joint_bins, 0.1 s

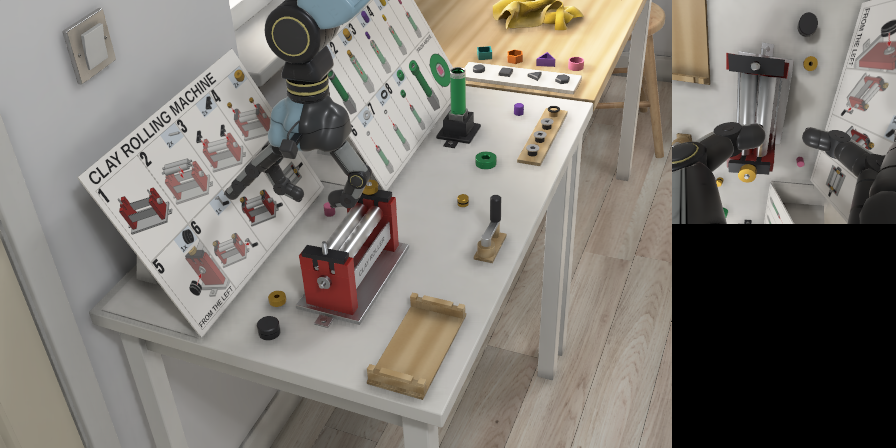R joints 13 49 -4 82 9 47 -2, 824 -188 153, 4 5 -100, 94 -33 2, 40, tips 0 -33 158, 30 125 157, 0 30 160, -30 125 157. Torso joints 530. Base. Camera 706 915 917, 7 -80 -59, -100 -1 -9

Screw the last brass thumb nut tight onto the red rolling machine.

132 132 137 121 120 133 100 66 128 128 128 128 128 128 128 128 128 128 128 128 128 128 128 128
